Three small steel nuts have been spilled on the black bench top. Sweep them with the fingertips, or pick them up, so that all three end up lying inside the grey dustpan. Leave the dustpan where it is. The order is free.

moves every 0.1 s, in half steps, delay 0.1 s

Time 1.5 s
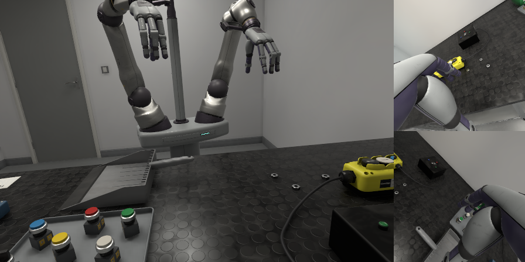C516 R471491415500600501532500405106t516488636i528615637m505616638r482616634 L552507457500600499467500594106t517512636i528385637m506384638r482384634

hold
Lm500501500
Lm500519500r501510502
Lm500542495r504541499
Lm500565476r506569479
Li500501500m500560461r505570459
Lr503543463
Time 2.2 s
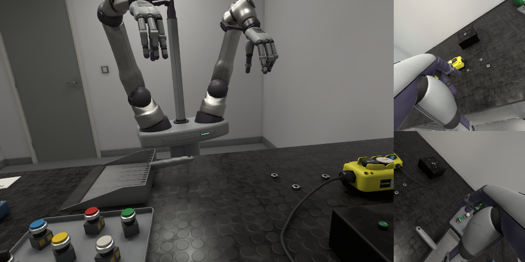C516 R471491415500600501532501405106t516488636i528615637m505616638r482616634 L552507457500600499467500594084t517512636i528385637m506438626r487438626

hold
Lm500504494r500505490
Li500501500r500503491
R493500498500502500500 L500506494500496500500t500494501i499509501r500503493
R480500493500506500500 L500514484500490500500t500489501i499514501
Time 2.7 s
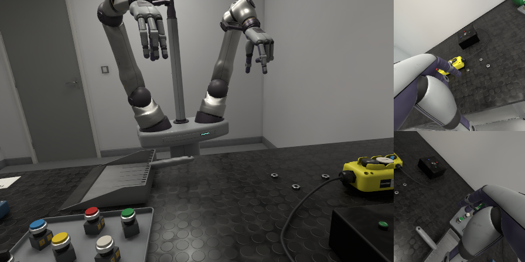C516 R471491415500600501532501405106t516488636i528615637m505616638r482616634 L552507457500600499467501594071t517512636i528387637m505464599r489468591

R457498484500512500500 L497532466500480500500t500488501i499514501
R431498474500518500500 L497552447500468500500t500488500i499512499
R415498468500524500500 L497568431500460500500t500490499i499511491
R409498466500526500500 L498576420500454498500t500490493i499511483
R404498465498528500500 L497582414500448498500t500489485i499512478
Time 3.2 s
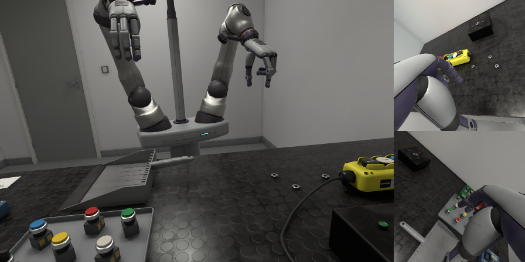C516 R455491409501600501517501401106t516488636i528615637m506616638r482616634 L552519444499600500443499582042t517494636i526408634m506464599r489470589

R402498465498528500500 L496584412498448499500t500487481i499511484
R404498465500528502500 L496584410498448499500t500489485i499511491
R404498465500528502500 L496584410500448498500t500489490i499508497
R407498466499526502500 L497580414500446498500t500493495i500503499
R411496467498524500500 L498578418500442498500i500502500
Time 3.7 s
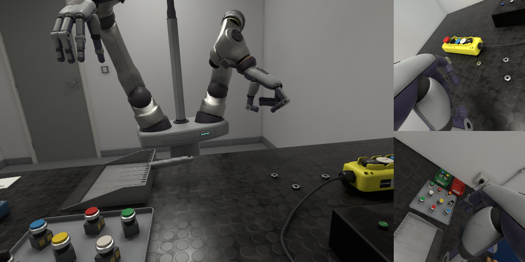C516 R428490400501600500491500400106t516488636i528615637m505616638r482616634 L550542421500600500411499546015t517476615i525425614m506464599r489470589

R429498473500520500500 L497574424500452498500t500500499i500501500
R452500483500514502500 L497570431500470498500t500497499i499506498m500501497r500500497
R475498492 L498564435498484499500t500498499i500501500m500499500r500500499
L496564435t500496499i500503499m500500498r500500498
R500500498500502500500 L496554445500500500500t500499500i500498501m500499501r500500501
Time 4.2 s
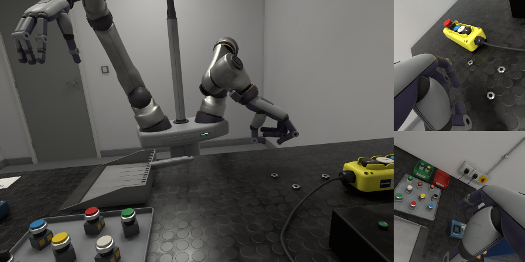C516 R414490396500600500478500402106t516488636i528615637m505616638r482616634 L549561401500600500401500515009t517472613i525428613m505464598r489470587

L499538463t500501500m500500501
L501518479t500501500
L500506492r500500501
hold
hold
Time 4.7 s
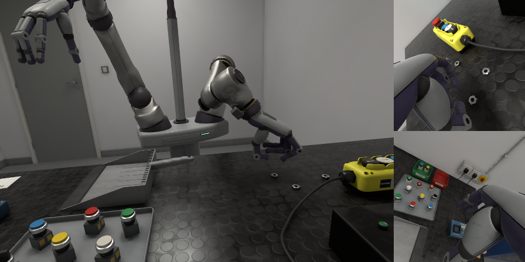C516 R414490395500600500478500403106t516488636i528615637m505616638r482616634 L549568394500600501401500516010t517471613i525427614m506463599r489470588

hold
L500502500
L500510498
L501522498
L501538496
L500550494
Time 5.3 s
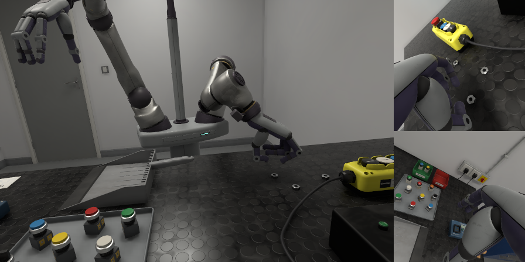C516 R414490395500600500478500403106t516488636i528615637m506616638r482616634 L549570394500600500401500516010t517471613i525427614m506463599r489470588

L500546494
L501534498
L500522500
L500516500
L500510500
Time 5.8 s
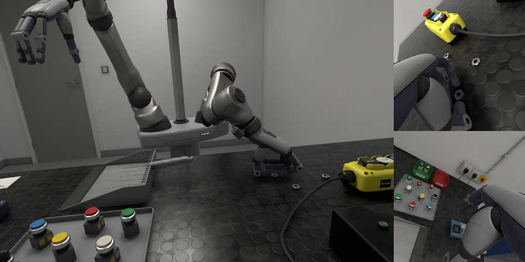C516 R414490395500600500478500403106t516488636i528615637m506616638r482616634 L549580393500600500401500516010t517471613i525427614m505463599r489470588

R500500500 Li500499501
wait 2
L498506500t500495500i500504501
L498502500
hold
Lt500497500i500505500
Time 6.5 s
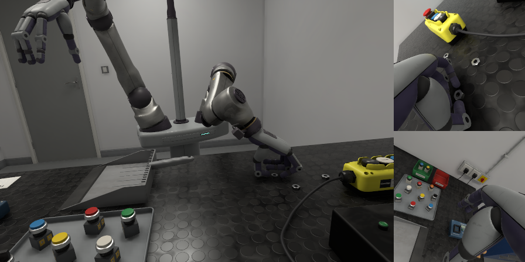C516 R414490396500600500478500403106t516488636i528615637m505616638r482616634 L549580393500600500401500516006t517468613i525429614m505463599r489470588

L500504500500500500500
Li500504500
Lt500498500i500504501
Lt500497500i499504501
Lt500501500i500502501
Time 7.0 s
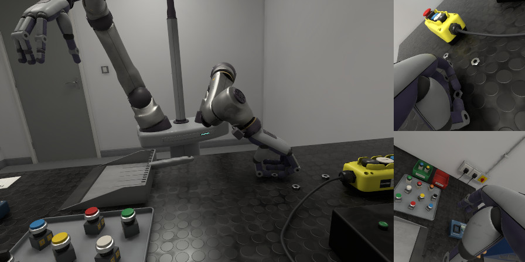C516 R414490396500600500478500403106t516488636i528615637m506616638r482616634 L549580393500600500401500516000t517465613i524435614m505463599r489470588

Lt500500499i500500499m500501498r500500498
L498504500m500502496r500501496
L498500500t501498499i500501499m500502495r500501496
L498494500r500501496
L500486500t500499500m500501497
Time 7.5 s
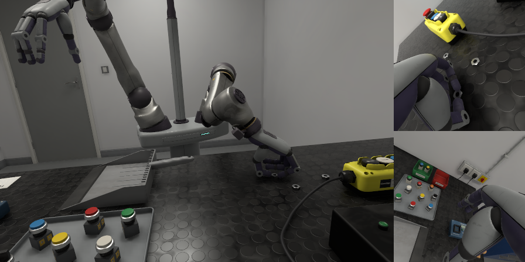C516 R414490396500600500478500403106t516488636i528615637m505616638r482616634 L549580393500600500401500516000t517465612i524435613m505465595r489470585

L500478500r500500498
L496468501
L492458502
L488450501
L482442501
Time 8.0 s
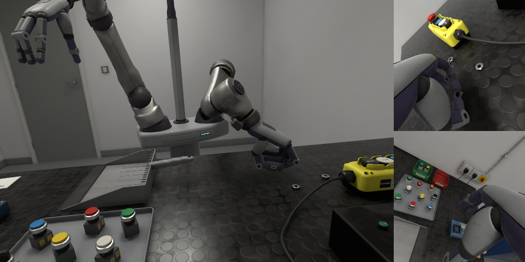C516 R414490396500600500478500403106t516488636i528615637m505616638r482616634 L548573393500600500401500516000t517465613i524435614m506466592r489471582

L475442500
L475450500
L478464502
L486476502
L492488500
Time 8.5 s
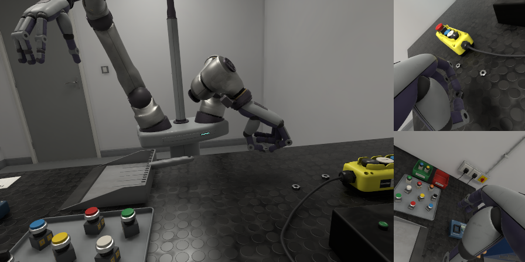C516 R414490396500600500478500403106t516488636i528615637m506616638r482616634 L542560393500600500401500516000t517465613i524435614m506466592r489471582

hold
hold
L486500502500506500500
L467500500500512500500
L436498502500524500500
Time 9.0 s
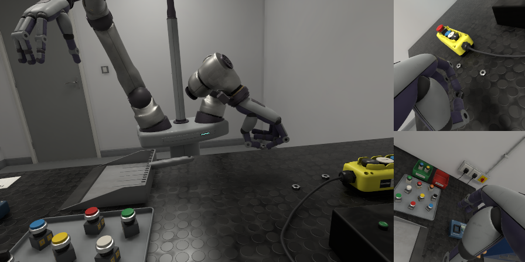C516 R414490396500600500478500403106t516488636i528615637m506616638r482616634 L540559394500600500402500517000t517465613i524435614m506466592r489471582

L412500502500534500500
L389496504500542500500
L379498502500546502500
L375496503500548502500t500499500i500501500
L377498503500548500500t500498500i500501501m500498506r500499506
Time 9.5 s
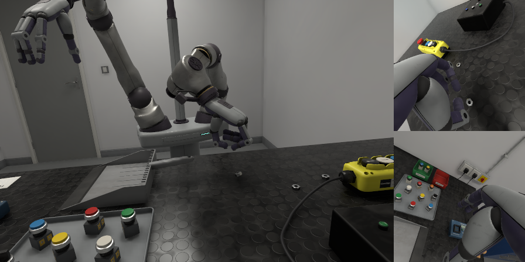C516 R414490396500600500478500403106t516488636i528615637m506616638r482616634 L516558395500600500412500548000t517464612i524437613m506466592r489471582

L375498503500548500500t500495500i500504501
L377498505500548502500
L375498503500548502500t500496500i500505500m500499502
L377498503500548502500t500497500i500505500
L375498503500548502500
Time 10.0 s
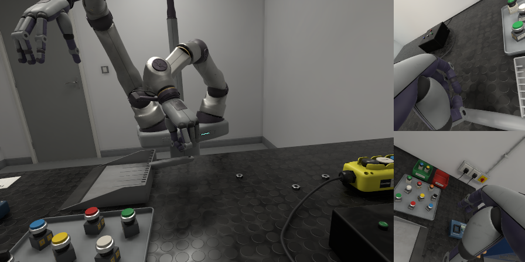C516 R414490396500600500478500403106t516488636i528615637m505616638r482616634 L482557396501600500442500581000t517459613i524441614m506464598r489470588

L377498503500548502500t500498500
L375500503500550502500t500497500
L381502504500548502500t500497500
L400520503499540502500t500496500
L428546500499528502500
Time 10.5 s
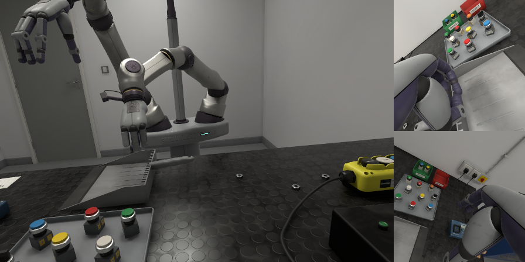C516 R414490396500600500478500403106t516488636i528615637m505616638r482616634 L448557398501600500484500599000t517457613i523444615m506464598r489470588

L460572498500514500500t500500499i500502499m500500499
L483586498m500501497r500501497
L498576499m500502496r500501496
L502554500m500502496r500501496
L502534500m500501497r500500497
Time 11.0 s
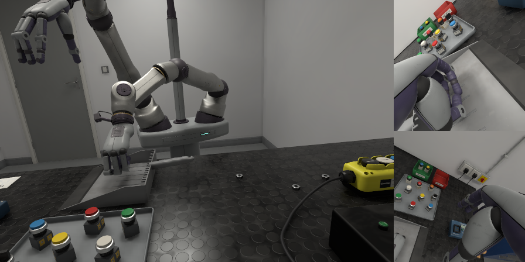C516 R414490396500600500478500403106t516488636i528615637m506616638r482616634 L438575399501600500497500600000t517457613i523445614m505465596r489470586

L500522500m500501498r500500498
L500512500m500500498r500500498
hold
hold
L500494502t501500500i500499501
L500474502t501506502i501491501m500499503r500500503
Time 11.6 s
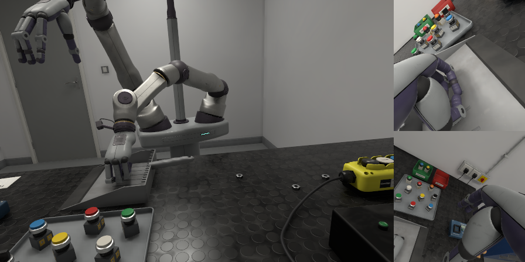C516 R414490396500600500478500403106t516488636i528615637m506616638r482616634 L438579398500600500497500600000t517457612i523446613m506466592r489471582

L500440500t500511501i501484501m500498506r500499505
L504414499t500513500i502483500m500498506r500499506
L529408501500490500500
L562420501500478500500t500505500
L595452500500464500500t500502500
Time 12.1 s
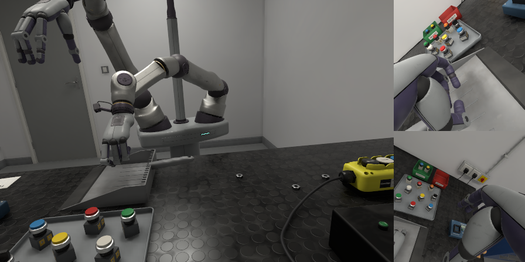C516 R414490396500600500478500403106t516488636i528615637m506616638r482616634 L440563398500600500494500600008t517470613i525428614m506464598r489470588

L617484499500454500500
L630496500500450500500
L630498500500450500500
L632500501502450500500
L632500499501450498500
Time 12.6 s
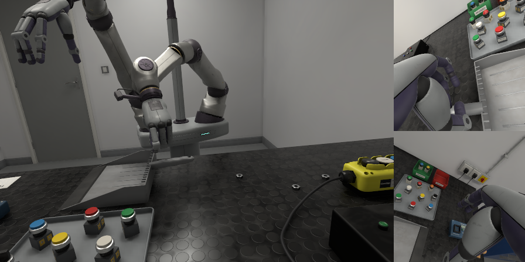C516 R414490396500600500478500403106t516488636i528615637m505616638r482616634 L471556398499600499455500589010t517471613i525426614m506464598r489470588

L630500500500448498500
L628502500500448498500
L618510501501454498500
L605522500502460500500
L591536499500476500500
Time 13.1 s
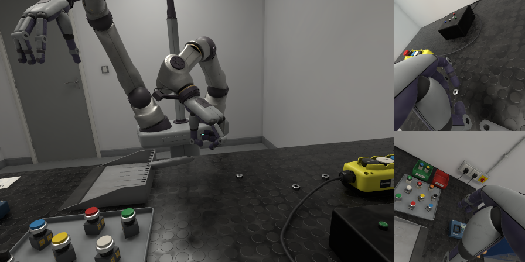C516 R414490396500600500478500403106t516488636i528615637m505616638r482616634 L506557397500600500419500559010t517471613i525426614m506464598r489470588

L586548499
L562542499
L537532501
L515516500
hold
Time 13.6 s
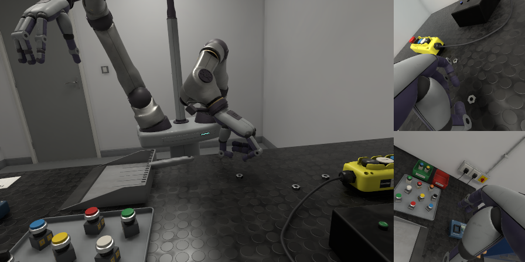C516 R414490396500600500478500403106t516488636i528615637m506616638r482616634 L525567397500600500413500550010t517471613i525426614m505464598r489470588

hold
L500500500
L500502500
L500518498
L499536496
L499550494
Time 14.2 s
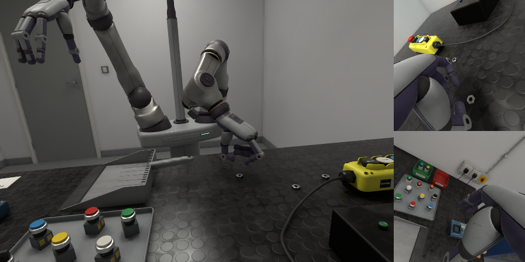C516 R414490396500600500478500403106t516488636i528615637m505616638r482616634 L525570396500600500413500550010t517471613i525426614m505464598r489470588

L499552494
L499542496
L500526498
L498512500
hold
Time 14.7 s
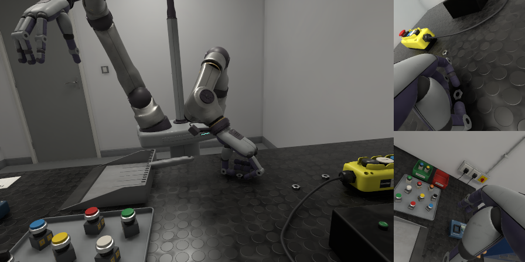C516 R414490396500600500478500403106t516488636i528615637m506616638r482616634 L525580395500600500413500550010t517472613i525426613m505464598r489470588

hold
Lt500495500i499504501
L500504502
hold
L499504502t500497500i499505500
hold
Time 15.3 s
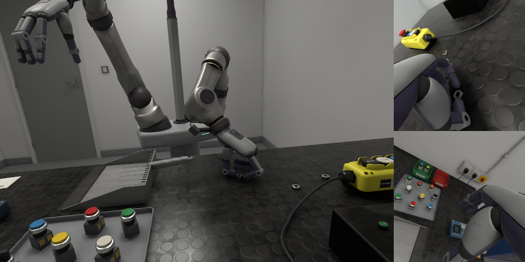C516 R414490396500600500478500403106t516488636i528615637m505616638r482616634 L525580395500600499413500550004t517467613i525430614m506464598r489470588

Li500504500
Lt500498500i500504501
Lt500498500i499504501
Lt500497500i499504501
Lt500500499i500500499m500501499r500500499
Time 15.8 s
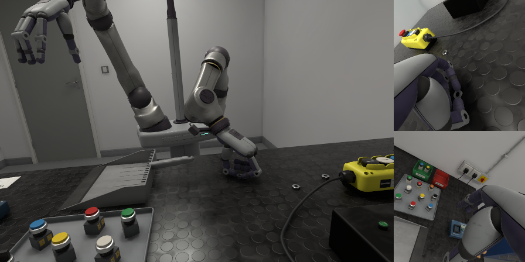C516 R414490396500600500478500403106t516488636i528615637m506616638r482616634 L525580395500600499413500550000t517465613i524435614m506464598r489470588

Lm500501497r500501497
L498500500m500502496r500501496
L500494500t501499500i500501500m500501496r500501496
L500486500m500501497r500500497
L500480500t500499500r500500498
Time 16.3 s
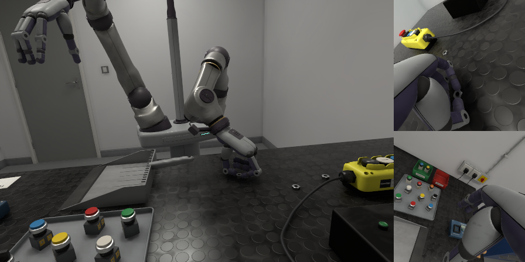C516 R414490396500600500478500403106t516488636i528615637m505616638r482616634 L525580395500600500413500550000t517465613i524435613m505465594r489471584

L496470501r500500498
L492460500m500500499
L485448500
L482442501
L476444502
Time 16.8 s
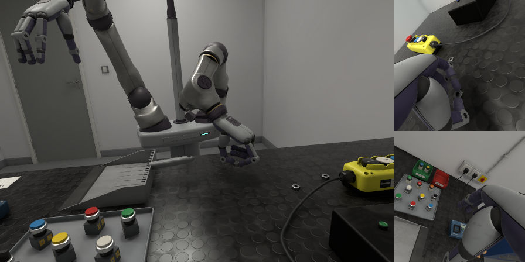C516 R414490396500600500478500403106t516488636i528615637m505616638r482616634 L523569395500600499413500550000t517464613i524435614m505465592r489471582

L475450500
L479462499
L485476500
L492490502
L496496501
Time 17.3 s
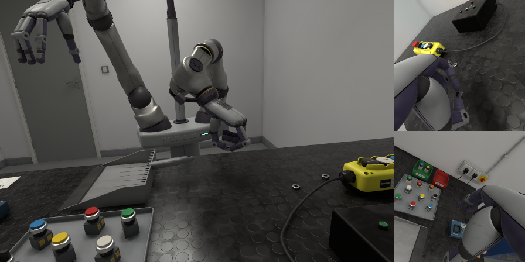C516 R414490396500600500478500403106t516488636i528615637m506616638r482616634 L518559396500600500414500550000t517464613i524435614m505465592r489471582

L500500500
hold
L498500500
L485500500500506500500
L467500500500512500500
L436498500500524500500
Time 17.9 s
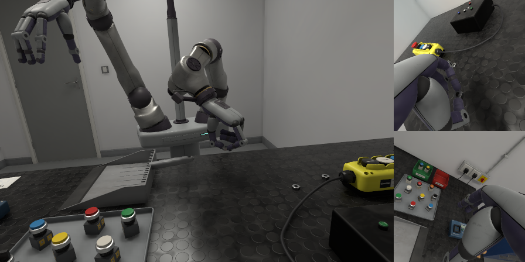C516 R414490396500600500478500403106t516488636i528615637m506616638r482616634 L515559396500600500415500553000t517464613i524435614m506465592r489471582

L409498501500534500500
L387496502500540500500
L381498502500544500500
L372498502500548500500
L374498501500546502500
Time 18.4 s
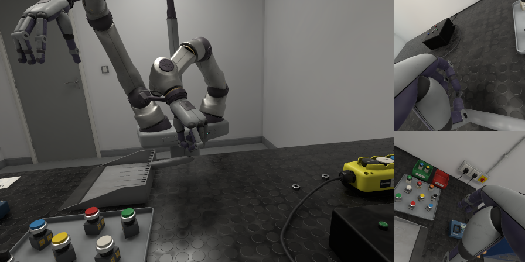C516 R414490396500600500478500403106t516488636i528615637m506616638r482616634 L488558397501600500438501579000t517464613i524435614m506465592r489471582

L372496502500546502500
L377496503500546500500
L374496501500546500500
L376502501500544502500
L391520501500540502500
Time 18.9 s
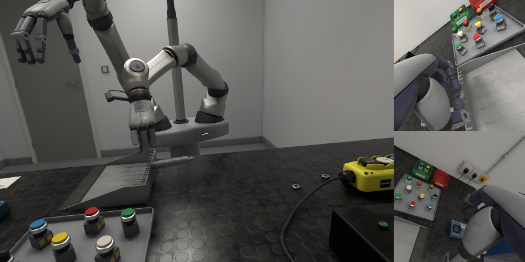C516 R414490396500600500478500403106t516488636i528615637m505616638r482616634 L454557398501600500477500597000t517464613i524435614m506465592r489471582

L414542501500534502500
L449570501500520502500
L481586499
L498578499
L500558498
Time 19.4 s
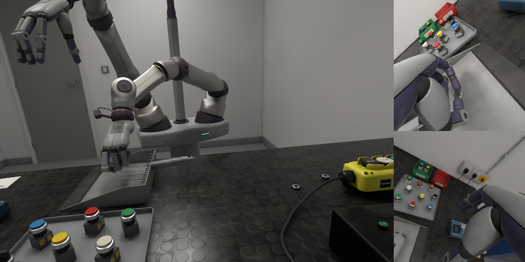C516 R414490396500600500478500403106t516488636i528615637m506616638r482616634 L438573399501600501497499600000t517464613i524435614m506465592r489471582

L500536498498500500500
L500524500
L502510500
hold
hold
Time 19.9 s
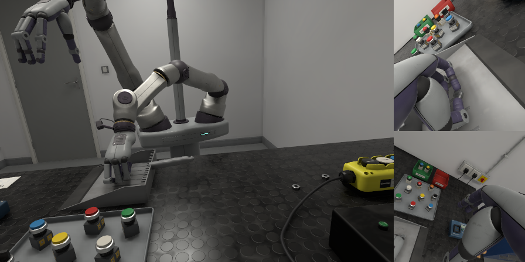C516 R414490396500600500478500403106t516488636i528615637m505616638r482616634 L438579399500600499497501600000t517464612i524435613m505465592r489471582

L502504501
L502502501
L500500500t500501500i500499500
L500500500t500502500i500498500
Lt500503500i500497500
Lt500504500i500496500
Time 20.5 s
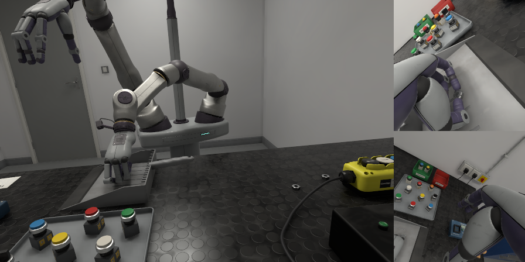C516 R414490396500600500478500403106t516488636i528615637m505616638r482616634 L438579399500600500497500600000t517466612i524434613m506465592r489471582

Lt500507501i501492501m500499503r500500503
Lt500507501i501491501m500499504r500499504
Lt500504501i501492501m500499505r500499505
L500498500
L500484500m500499503r500499503
